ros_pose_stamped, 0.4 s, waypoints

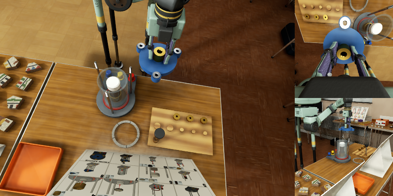R 535 174 1049, 0 0 -100, 0 -100 0, 35. Base. Camera 883 134 1457, -43 4 -90, -8 99 8
pose: {position: {x: 0.5346, y: 0.1742, z: 1.0487}, orientation: {x: -1.000, y: -0.002, z: -0.002, w: 0.002}}
gripper: {position: 0.0349}
base: {forward: 0.0000, left: 0.0000, turn_left: 0.000}

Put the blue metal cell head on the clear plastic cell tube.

pose: {position: {x: 0.5829, y: 0.0244, z: 1.0495}, orientation: {x: -1.000, y: -0.002, z: -0.001, w: 0.002}}
gripper: {position: 0.0264}
base: {forward: -0.0001, left: 0.0001, turn_left: 0.000}
